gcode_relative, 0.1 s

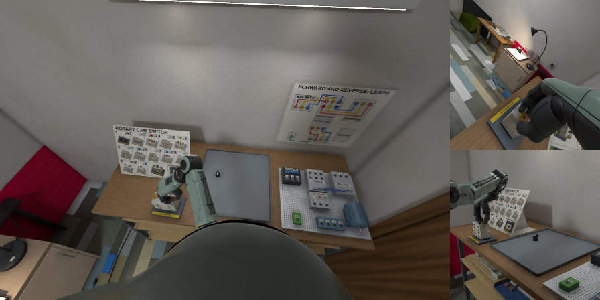R 400 332 110, -1 0 -100, -37 93 0, 17, tips 19 39 148, 30 74 149, 8 76 149, -14 52 68. Base. Camera 103 15 952, 60 13 -79, 21 -98 0

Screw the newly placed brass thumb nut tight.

G91 G1 X-0.4 Y-0.1 Z0.0 A0.0 B0.1 C-3.8 S1.8
